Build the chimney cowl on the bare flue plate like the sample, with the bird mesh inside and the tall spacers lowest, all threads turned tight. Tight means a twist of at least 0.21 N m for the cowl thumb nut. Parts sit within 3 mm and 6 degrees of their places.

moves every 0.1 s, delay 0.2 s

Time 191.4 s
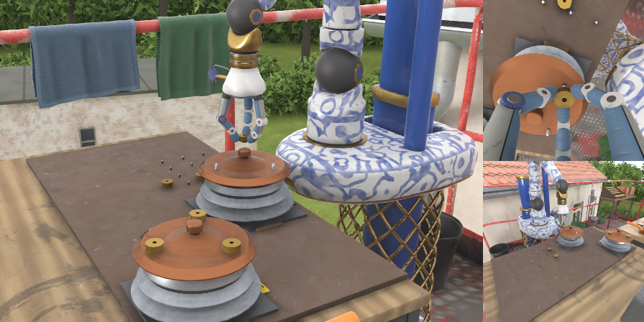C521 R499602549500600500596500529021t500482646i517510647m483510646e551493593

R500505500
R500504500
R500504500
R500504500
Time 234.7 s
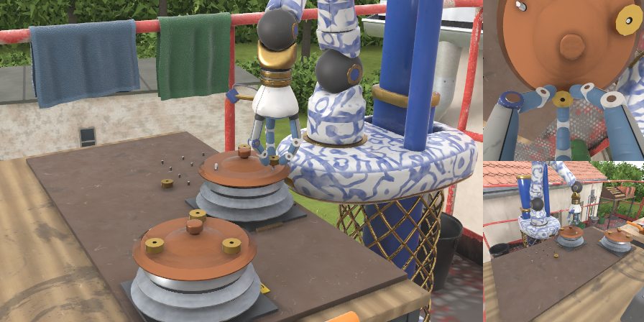C521 R514605524500600500580500559021t500481646i516509646m484509646e544495584

hold
R500502500500491500500
R500504500500482500500
R499503500500483500500
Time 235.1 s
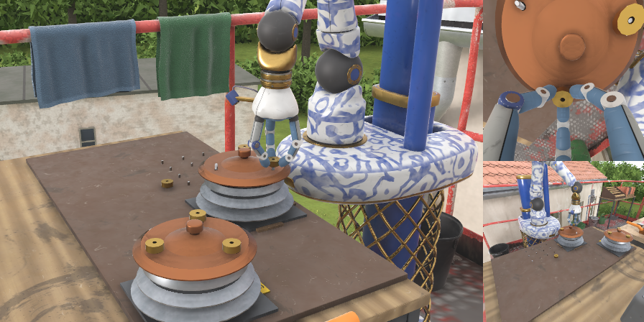C521 R514606524500600500580500559021t500481646i516509646m484509646e544495583

R500502500
R500501500500519500500
R500501500500545500500
R500501500500556500500
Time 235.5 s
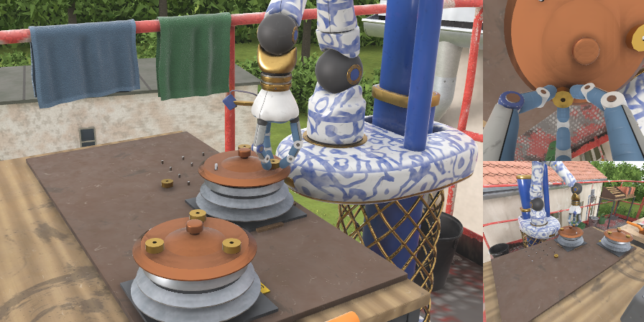C521 R514607524500600500567500575021t500481646i516509646m484509646e543495583

R499501500500558500500
R499501500500559500500i486492492
R499501500500559500500
R500501500500559500500
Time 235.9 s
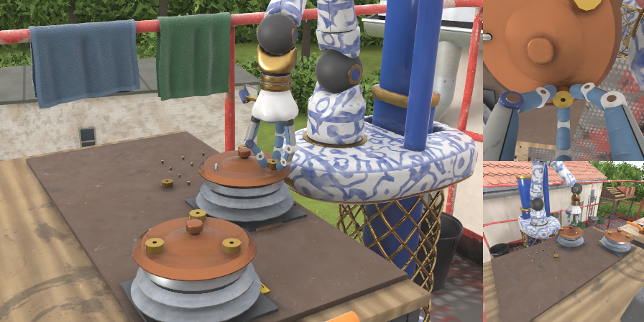C521 R514608524501600500600499508021t500481646i517509646m484510646e544495583

R500500500500559500500
R500500501499559500500
R500501501499559500500
R500501501500558499500
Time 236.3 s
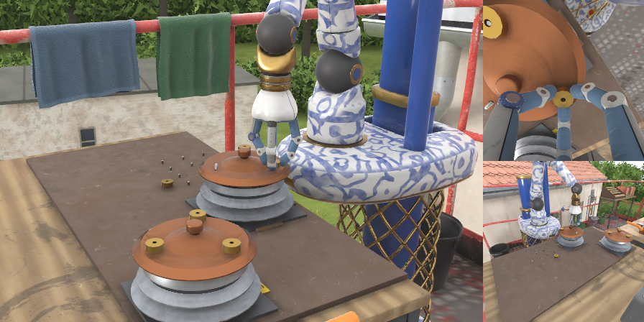C521 R514608524501600500568500427021t500481646i517509646m485510646e544495582

R500500500500558499500
R500500500500558500500
R500501501500558500500t500513494i485492493m513488492
R500501501500558500500
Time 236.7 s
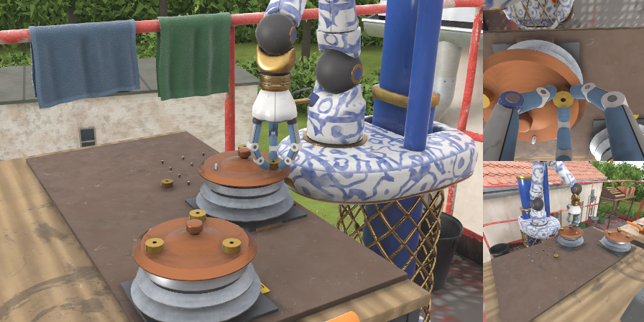C521 R514608524501600499496499400021t500481646i517509646m485510646e545495582

R500500500500558500500
R500500500500558500500
R501501500499557500500
R501501500499557500500
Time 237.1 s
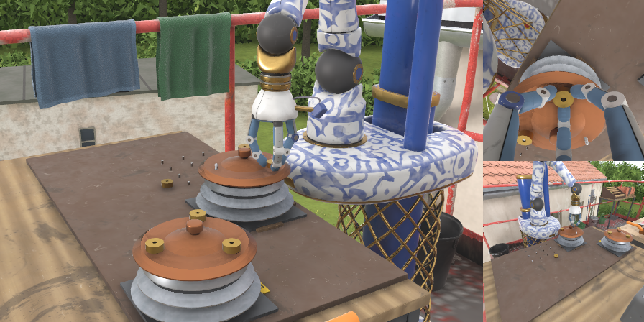C521 R514608524500600499414500450021t500481646i517509646m485510646e546495582

R500500500500558500500
R501500500500558499500
R501501500500558500500
R501501500500558500500
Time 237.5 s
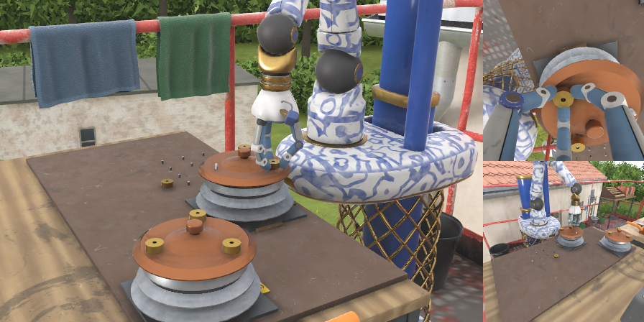C521 R514608524500600500406500535021t500482646i516510646m484509646e547495581

R501500500500558500500
R501500500500558500500
R501501500500554500500
R500501500500533500500
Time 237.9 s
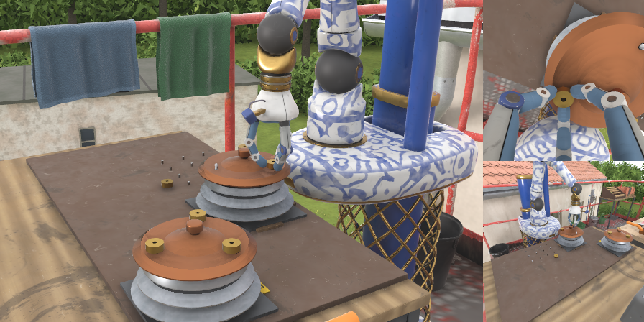C521 R514608525500600500469500595021t500481646i516509646m484509646e547495581

hold
hold
R501500500500500500500
hold
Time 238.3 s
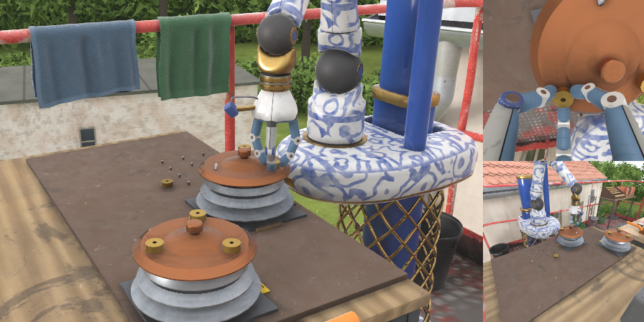C521 R514608525500600500520500598021t500481646i516509646m484509646e547495581

hold
R500501500500498500500t500510495i489494494m510491494
R500501500500497500500t500503498i496498498m503497498
R501500499500495500500t500499500i501500500m499500500
R501499499500489500500t500499500i501501500m499501500
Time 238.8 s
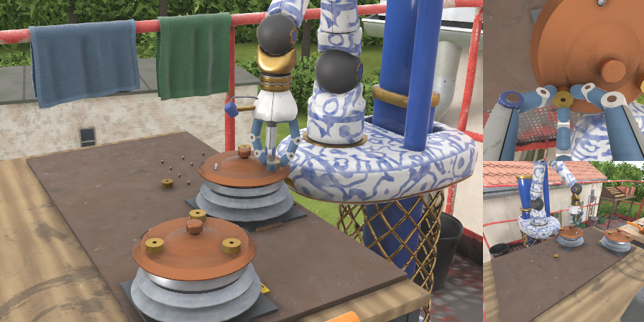C521 R514608525500600500519500598021t500481646i516509646m484509646e547495581

R500499500500474500500t500498500i501501500m499501500
R500499500500459499500t500498500i502500500m498501500
R499499500500449499500t500497500i503501500m497502500
R499499500500445500500
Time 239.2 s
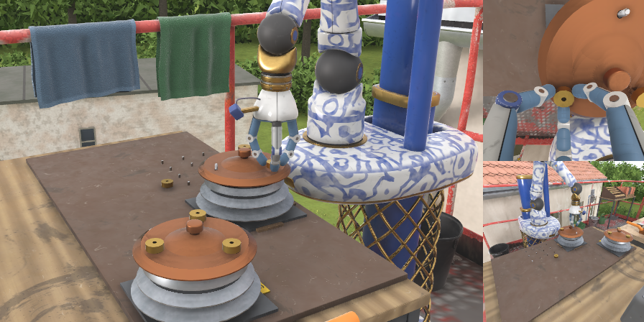C521 R514608524500600500498500600026t500479646i518511647m483510647e547495581

R499499501500444500500t500499500
R500500501500443500500t500499500m498501500
R499500500500442500500
R499499500500443500500
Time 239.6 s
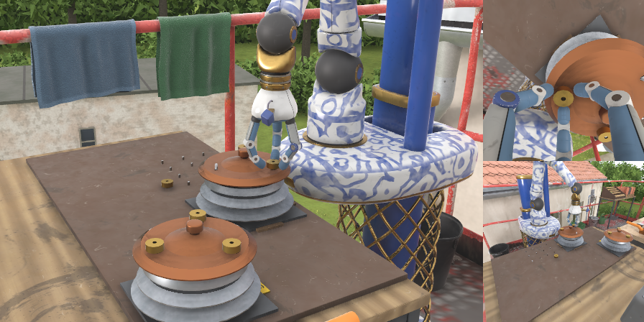C521 R514607524500600500426500567032t500476646i521512647m480512647e547495581

R500499500500443500500
R500500500500443500500
R500500500500443499500
R500500501500443499500
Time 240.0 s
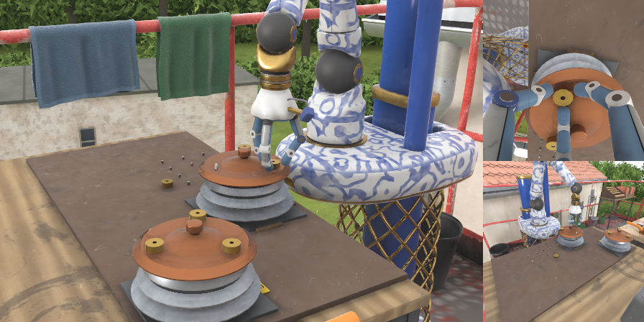C521 R514607524500600500401500485033t500476646i521512647m479513647e546495582

R500500500500443500500
R500500500500443501500
R500500500500443500500
R500500500501443500500
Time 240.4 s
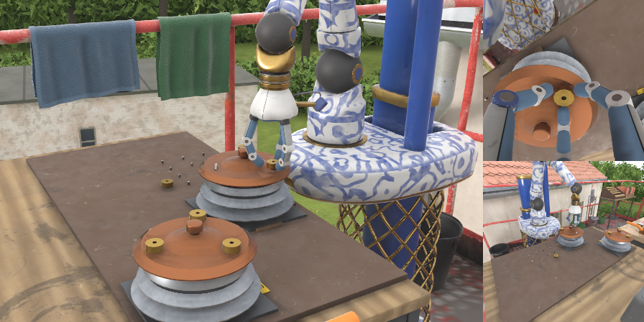C521 R514607524500600500459500409033t500476646i521512647m479513647e546495582

R499500500500443500500
R500500500500443500500
R500500501500443500500
R500500500500443500500
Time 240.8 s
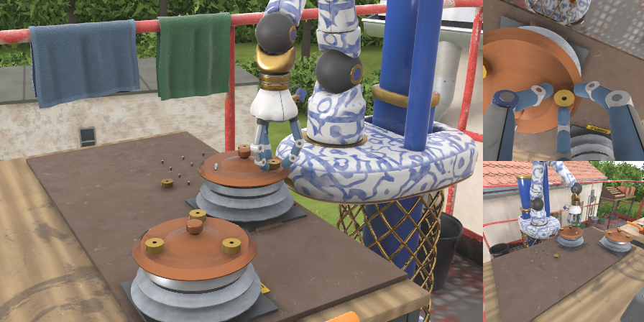C521 R514607524501600500544499410033t500476646i521512647m479513647e545495582

R500500500500443500500
R500501500500443500500
R500501500500443500500
R500501500500443501500t500502500i498499500m502498500
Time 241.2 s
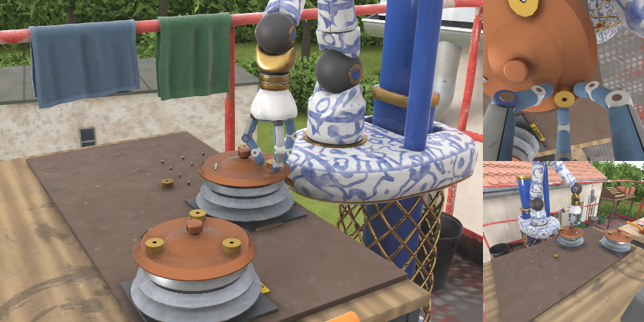C521 R514607524501600500597499477033t500476646i521512647m479513647e544495583

R500500501500443501500t500504500i496498500m504497500
R500500501501447500500t500504500i496498500m504497500
R500500500500468500500t500504500i496497500m505497500
R500500500500489500500t500504500i496497500m501500500
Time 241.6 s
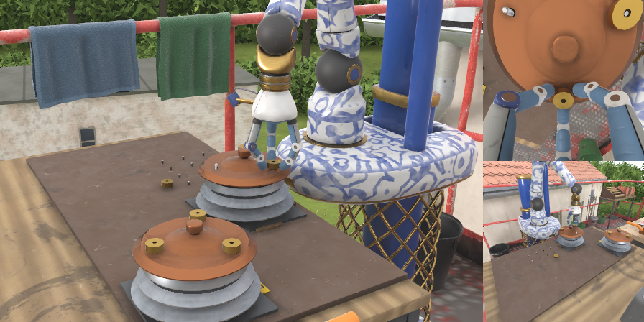C521 R514608525500600500586500551030t500477646i520511647m480511647e543495583

Rt500499500i496497500
R500500500500505500500t500501500i499500500m503500499
R500500500500525500500t500505498i494497497m509496497
R500500500500547500500t500509496i489494494m513493494
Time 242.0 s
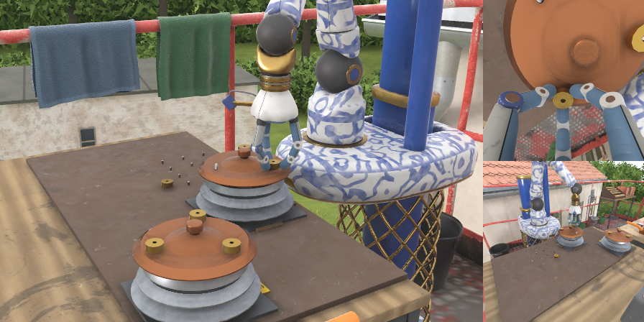C521 R514608525500600500568500573024t500480647i516509647m481510647e543495583

R500500500499556500500t500510496i486494493m514491493
R500500500499558500500t500510496i485494492m515490492
R500499499500558500500t500511495i483493491m516489491
R499499499500558500500t500511495i482493491m517488490
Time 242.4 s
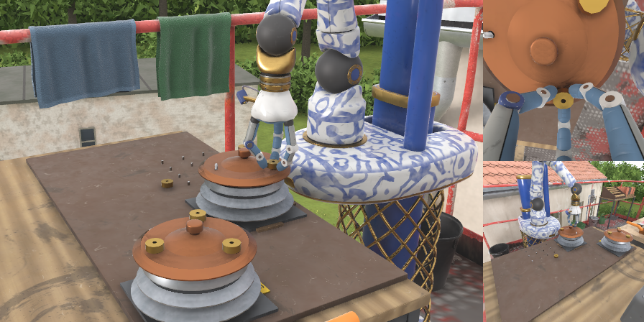C521 R514608525500600500599500512021t500482646i516507646m483511647e543495583

R499500499500558500500
R499499499500558500500i482494491
R499499499500558500500
R499499499500558500500
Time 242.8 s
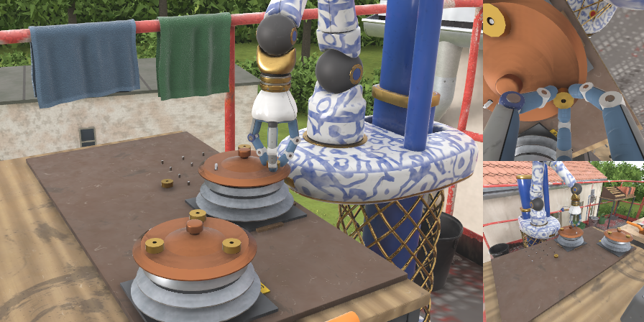C521 R514608525501600500571500430020t500482646i516507646m484511647e544495582

R498499500500558500500
R498499500500559501500
R498499500500558501500i481495491m515487491
R498499500499558500500
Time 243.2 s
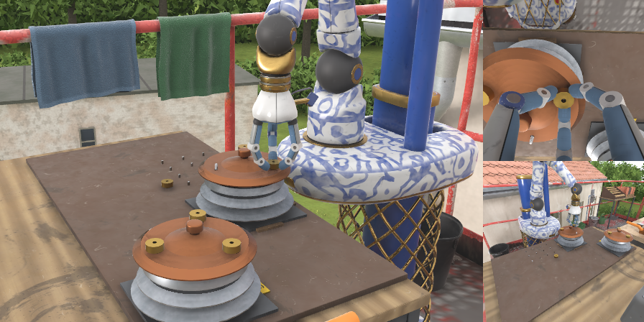C521 R514608525501600500490500401021t500482646i517507646m484511647e545495582

R498499500499558500500
R498499501500558500500
R498499501500558500500i481496491
R499499501500558500500
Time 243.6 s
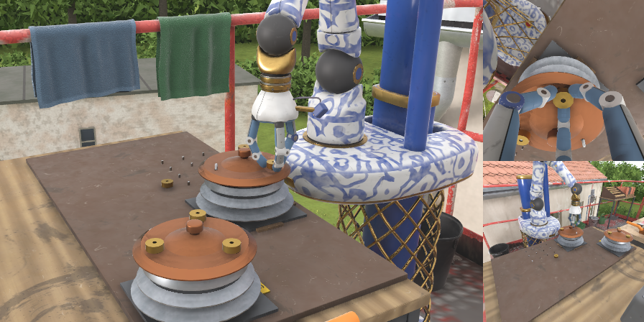C521 R514608524501600500416500445021t500482646i516507646m484510647e545495582

R499499501500558500500
R499500501500558500500
R499500502500558500500
R500499502500559500500
